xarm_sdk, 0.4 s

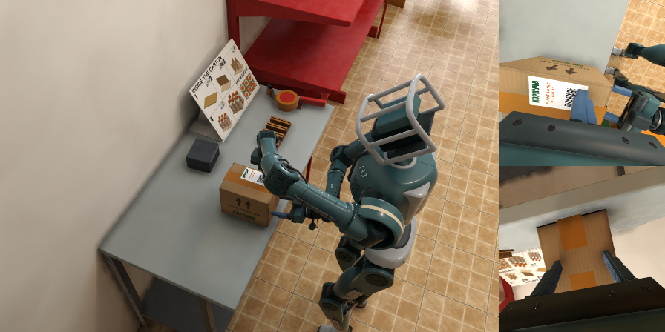R 395 56 948, 94 -2 -34, 2 100 0, 77. L 469 4 1041, -1 1 -100, -100 3 1, 0. Base. Camera 102 1013 2432, 25 -58 -78, -92 -38 -1
right.set_servo_cartesian([395.0, 55.8, 948.1, 179.8, 70.3, 178.4])
right.set_gripper_position(591)
left.set_servo_cartesian([468.6, 3.5, 1041.2, 179.3, 0.5, -91.9])
left.set_gripper_position(0)
base.move(0.0, 0.0, 0.0)

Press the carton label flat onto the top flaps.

right.set_servo_cartesian([396.1, 55.4, 947.6, 179.5, 70.2, 178.1])
left.set_servo_cartesian([494.3, 1.7, 1037.2, 179.3, 0.4, -91.9])
base.move(0.2, -0.1, 0.0)
